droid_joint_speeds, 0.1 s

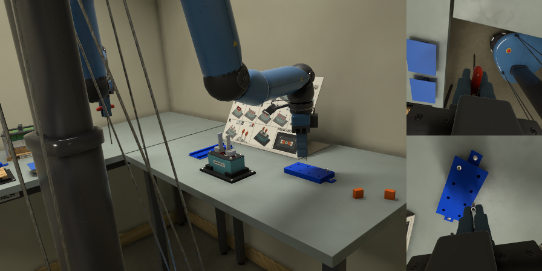R joints 0 7 82 0 -89 64, 477 -217 884, 0 0 -100, -90 -44 0, 7. L joints 56 -6 118 0 -112 -65, 253 469 1004, 0 0 -100, -16 -99 0, 16. Torso joints 843. Base. Camera -410 -699 1238, 68 68 -27, 68 -72 -10

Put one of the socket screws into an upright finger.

[-0.39, 0.01, 0.20, 0.07, -0.20, 0.87, 1.00, 0.00, 0.00, 0.01, 0.00, 0.00, 0.00, 0.91, 0.000, 0.000, 0.000, 0.00]
